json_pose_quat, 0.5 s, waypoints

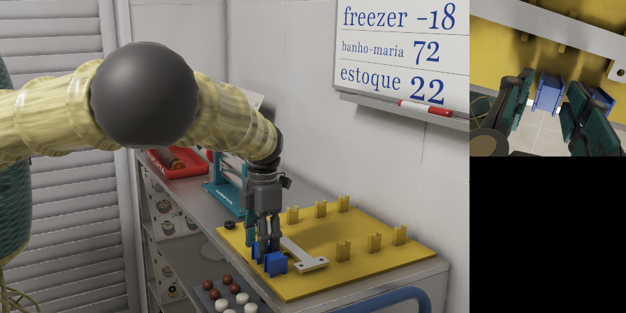R 604 -405 53, 0 0 -100, -10 -100 0, 44. Base. Camera 88 -1170 546, 48 82 -30, 86 -51 -2
{"arm": {"position": [0.604, -0.405, 0.053], "rotation": [0.001, 0.999, -0.048, -0.001], "gripper": 0.044}, "base": [0.000, 0.000, 0.000]}

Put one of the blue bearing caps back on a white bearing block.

{"arm": {"position": [0.605, -0.405, 0.053], "rotation": [0.000, 0.999, -0.044, -0.001], "gripper": 0.018}}
